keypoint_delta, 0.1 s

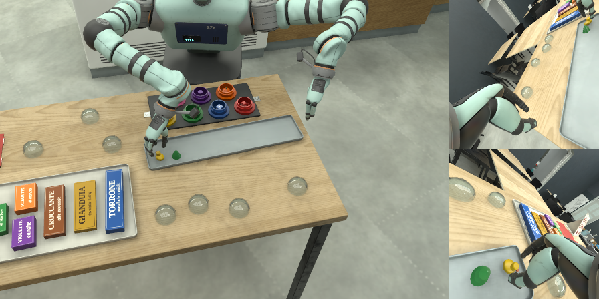R -166 980 838, 0 100 0, -65 0 -76, 21, tips 13 16 105, 13 62 105, 5 36 62. L 281 890 914, 0 100 0, 27 0 96, 8, tips 13 -25 105, 13 -54 106, 5 -37 62. Base. Camera 1822, 3 76 65, 100 -3 0

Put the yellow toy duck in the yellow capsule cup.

R499506500498499497503499504t500501500i500499500m501500500 L500500500501500504499500496t500500500i500500500m500500500
